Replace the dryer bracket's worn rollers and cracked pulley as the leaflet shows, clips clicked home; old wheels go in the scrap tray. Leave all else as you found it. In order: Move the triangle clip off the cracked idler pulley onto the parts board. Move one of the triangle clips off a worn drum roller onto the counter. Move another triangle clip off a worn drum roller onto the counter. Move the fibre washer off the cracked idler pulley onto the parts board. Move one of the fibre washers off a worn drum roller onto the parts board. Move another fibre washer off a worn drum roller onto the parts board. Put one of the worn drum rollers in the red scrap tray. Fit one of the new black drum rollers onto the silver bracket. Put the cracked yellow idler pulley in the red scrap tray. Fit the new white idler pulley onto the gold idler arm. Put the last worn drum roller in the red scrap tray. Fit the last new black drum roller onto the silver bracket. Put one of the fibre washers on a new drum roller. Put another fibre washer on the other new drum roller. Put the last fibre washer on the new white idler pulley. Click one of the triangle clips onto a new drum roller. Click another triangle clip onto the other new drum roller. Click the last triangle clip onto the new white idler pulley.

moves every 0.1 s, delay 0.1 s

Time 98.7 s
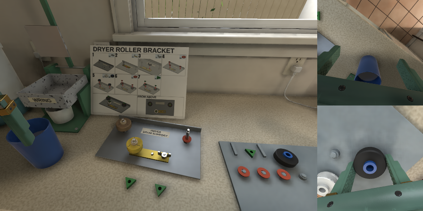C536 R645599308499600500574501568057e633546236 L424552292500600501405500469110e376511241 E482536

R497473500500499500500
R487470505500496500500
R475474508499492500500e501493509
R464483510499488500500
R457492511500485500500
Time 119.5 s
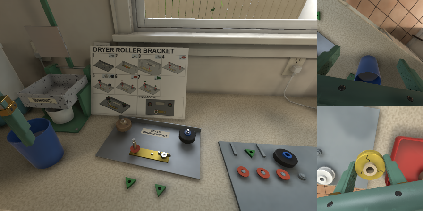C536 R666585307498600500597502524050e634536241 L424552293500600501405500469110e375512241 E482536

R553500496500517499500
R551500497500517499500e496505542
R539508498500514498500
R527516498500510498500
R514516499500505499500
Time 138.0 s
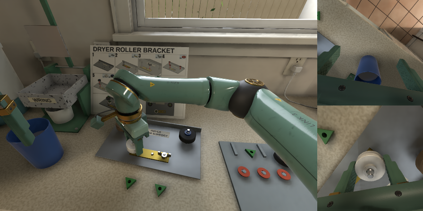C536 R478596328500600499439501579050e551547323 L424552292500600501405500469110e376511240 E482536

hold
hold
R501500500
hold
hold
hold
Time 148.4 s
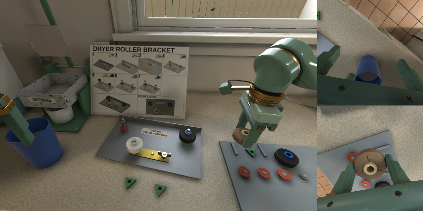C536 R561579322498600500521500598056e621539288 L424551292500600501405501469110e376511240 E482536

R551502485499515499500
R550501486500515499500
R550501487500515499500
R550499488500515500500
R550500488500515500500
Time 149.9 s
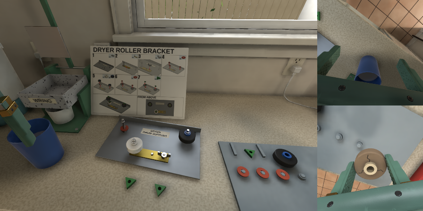C536 R639584303498600501587501549056e632536230 L424552293500600501405500469110e375512241 E482536

R550500488500516499500e500500499
R550502487500516499500
R549503488500516499500
R549502488500516499500
R550500489500516499500e503501515
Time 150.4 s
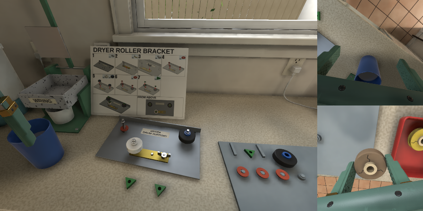C536 R665585296499600501598501521056e632535231 L424552293500600501405500469110e375512241 E482536

R551500489500516499500
R549502490500516499500
R539507492500513499500
R527512493500509499500
R514514496
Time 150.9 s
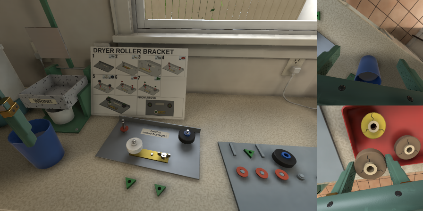C536 R688587291498600501600502495056e634536242 L424553293500600501405500469110e375512241 E482536

R505512499500501499500
R500507500
hold
hold
hold
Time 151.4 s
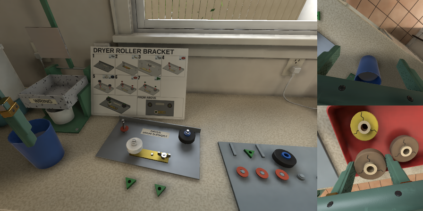C536 R691592290500600501600500493056e634538244 L424553293500600501405500469110e375512241 E482536

hold
hold
R500499501
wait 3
R500502499
R499506499
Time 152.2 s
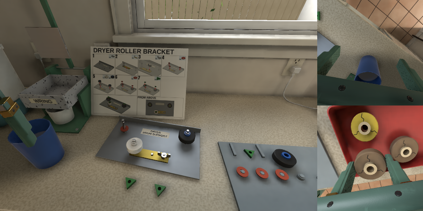C536 R691592290500600501600501493056e634538244 L424553293500600501405500469110e375512241 E482536

R499511499
R498516499
R499517499e500512498
R499516500
R499512500
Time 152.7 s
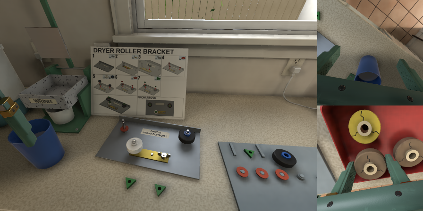C536 R690598290500600501600500493056e634541243 L424553293500600501405500469110e375512241 E482536

R499507500
hold
hold
hold
R500500500500500500514
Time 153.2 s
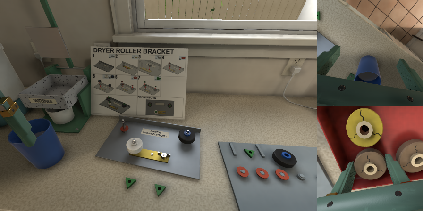C536 R690602290500600501600501493056e634543243 L424553293500600501405500469110e375512241 E482536

R500500500500500500506
hold
R500499499
hold
hold
hold
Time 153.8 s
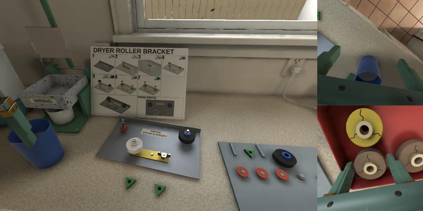C536 R690602290500600501600501493062e634543243 L424553293500600501405500469110e375512241 E482536

R500496500
R501490500
R500481500
R499475499
R499477499
R500485500
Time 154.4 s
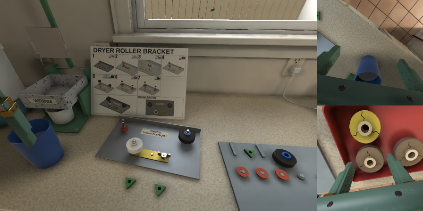C536 R690595290500600501600501493062e634540243 L424553293500600501405500469110e375512241 E482536

hold
R500498500
hold
hold
R497498501500499500509
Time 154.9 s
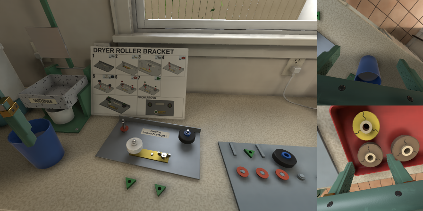C536 R690591290500600501600501493062e634538243 L424553293500600501405500469110e375512241 E482536

R492497503500497500500
R483494506500494500500
R475492509500491500500e499500486
R466492512500488500500
R460494514500485501500
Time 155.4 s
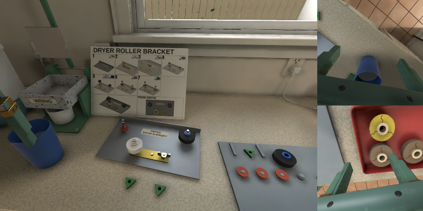C536 R682588293500600501600500503071e634537239 L424553293500600501405500469110e375512241 E482536

R457497512500483501500
R457499510500482501500
R456500511500482501500e499503491
R456501513500482501500
R458501513500482501500
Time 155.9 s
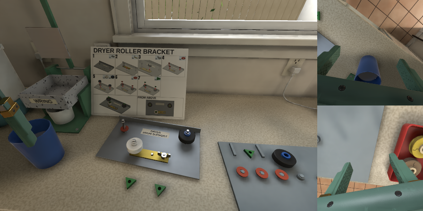C536 R659588300500600501594500533071e633537232 L424553293500600501405500469110e375512241 E482536

R458501513500482501500
R458500512500482501500e500502505
R457500512500482501500
R456500512500482501500
R456500512500482501500
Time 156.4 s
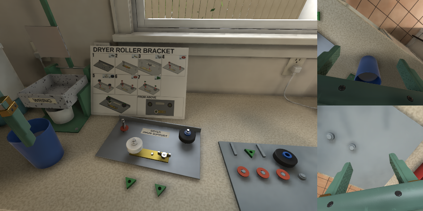C536 R637587306500600500579500562071e633537233 L424552293500600501405500469110e375512241 E482536

R456500511500482501500e502503515
R455499513500482501500
R457500515500482500500
R459501515500482500500
R459501514500482501500
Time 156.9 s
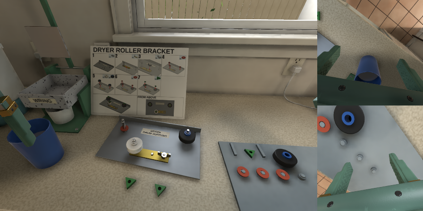C536 R614588313500600500555500584071e634537242 L424552293500600501405500469110e375512241 E482536

R459501512500483501500
R465504510500485501500
R472508507500488501500
R484509504500493501500
R495508501
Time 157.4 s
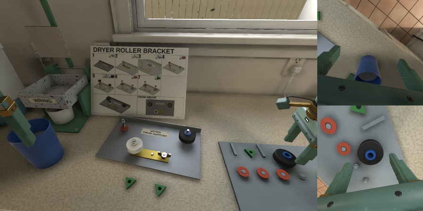C536 R596590319499600499530501595071e633538255 L424552293500600501405500469110e376512241 E482536

hold
R501501499
hold
hold
R500501500500498500497
R501503500500494500500e500504501
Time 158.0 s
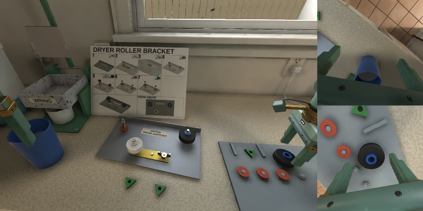C536 R596592319499600499530501595071e633538256 L424552293500600501405500469110e375512241 E482536

R501508500500489500500
R502512500501485500500
R502516499500487500500
R501515499500491500500
R500511500
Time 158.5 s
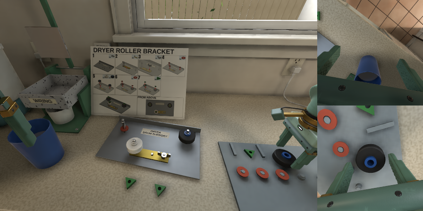C536 R597597319499600499511501599068e633539256 L424553293500600501405500469110e375512241 E482536

R500506500
hold
R500501499
hold
hold
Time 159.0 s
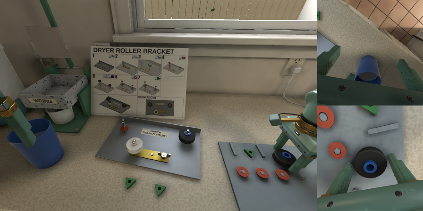C536 R597601319499600499508501600068e633539256 L424553293500600501405500469110e375512241 E482536

R500499500500500500460
R500499500500499500460
R500499500500499500460
R500499499500500500490
R500499499500501500490
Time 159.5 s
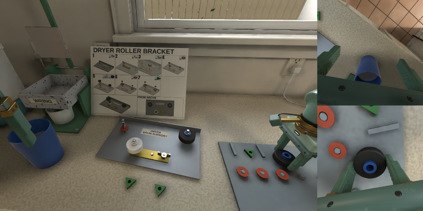C536 R597601319499600499507501600057e633539256 L424553293500600501405500469110e375512241 E482536

R500500499500500500490
R500500500
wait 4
R499495500
R499489500
R500480500
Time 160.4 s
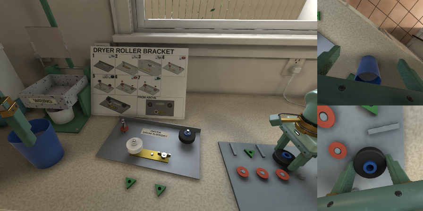C536 R597600319499600499507501600057e633539257 L424553293500600501405500469110e375512241 E482536

R500472500
R494466501500499500500
R485466503500497500500
R471477508500495500500
R461490512500493500500
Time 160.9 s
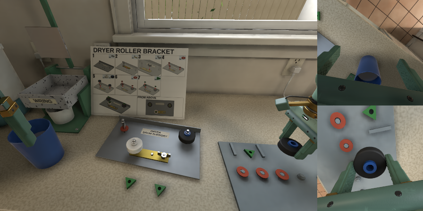C536 R594586320499600500505500600057e633538259 L424553293500600501405500469110e375512241 E482536

R455496512500492500500
R454496510500492500500
R455495509500492500500
R454495510500492500500e478503543
R453495511500492500500
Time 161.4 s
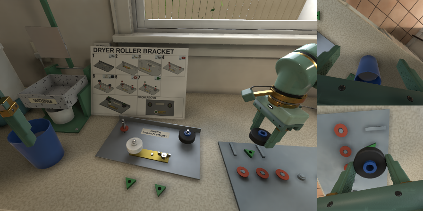C536 R571582326499600499492501600057e626541280 L424553293500600501405500469110e375512241 E482536

R453495510500492501500
R452494511500492501500
R452493512501492501500
R453494512501492500500
R454497511501493500500
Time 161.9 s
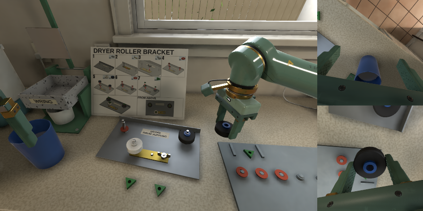C536 R547580332499600499478501597057e610542302 L424553293500600501405500469110e375512241 E482536

R455499512500493501500
R456501512500493501500
R456501511501493501500
R456500510501493500500
R455500511501493500500
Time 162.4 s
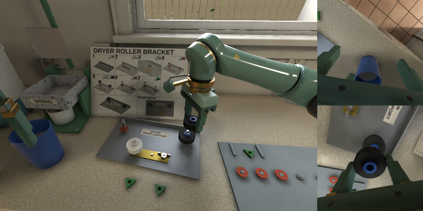C536 R523580338500600499465501594057e590542316 L424553293500600501405500469110e375512241 E482536

R455500512500494501500
R457499512500494501500
R458498511501493501500
R458499512501493501500
R458500513501493501500
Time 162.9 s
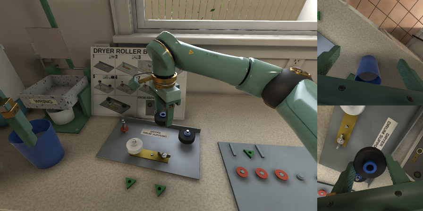C536 R500580344500600498454502589057e568539323 L424553293500600501405500469110e375512241 E482536

R456501513501493501500
R455501511501494501500
R455501511501494501500
R457501511501494500500
R465505509501494500500
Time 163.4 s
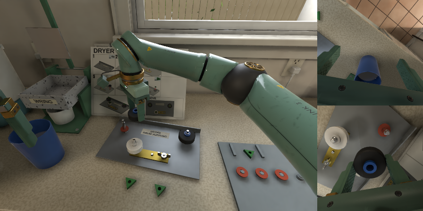C536 R477580351500600498444501583057e543536323 L424553293500600501405500469110e375512241 E482536

R475509507501496501500
R487510504
R496509502500499501500
hold
hold
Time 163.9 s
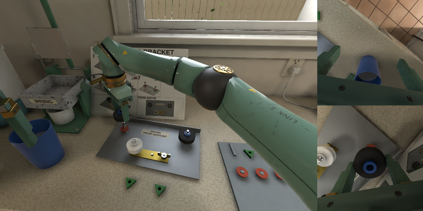C536 R465585354500600499439501579057e528537319 L424553293500600501405500469110e375512241 E482536

hold
R501500500
hold
R500500500
hold
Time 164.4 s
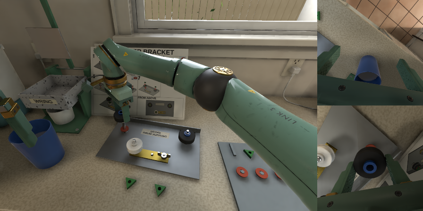C536 R465585354499600499439501579057e529538319 L424553293500600501405500469110e375512241 E482536

R500501500
R500502500
R500504500
R500505500
R500505500
